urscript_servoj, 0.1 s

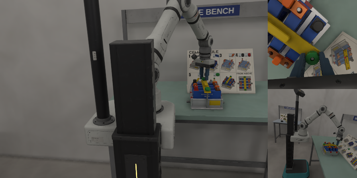R joints 31 39 94 0 48 -165, 555 -298 125, 0 0 -100, 72 70 0, 29. Torso joints 573. Base. Camera -898 -154 532, 93 20 -31, 19 -98 -6
servoj([0.5424, 0.6797, 1.6349, 0.0047, 0.8297, -2.8867])
rq_move(189)
set_torso([0.573])
set_base([0.000, 0.000, 0.0000])

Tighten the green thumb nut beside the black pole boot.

servoj([0.5435, 0.6821, 1.6315, 0.0062, 0.8293, -2.4528])
rq_move(255)
set_base([0.000, 0.000, -0.0002])
